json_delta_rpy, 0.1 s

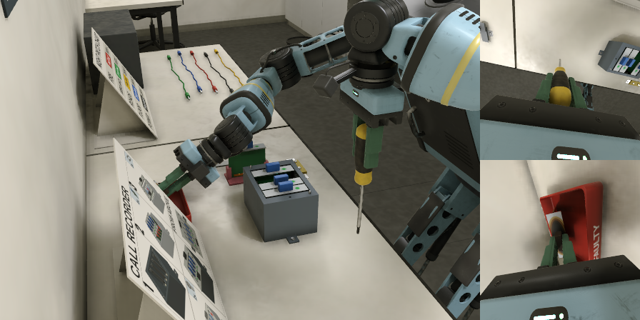R 724 -102 58, 83 3 -56, -56 -2 -83, 11. L 435 313 312, -1 0 -100, 1 -100 0, 29. Base. Camera 794 965 702, -20 -85 -48, -97 25 -4

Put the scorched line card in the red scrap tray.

{"right": {"grip": 0.00}, "left": {"grip": 0.00}}
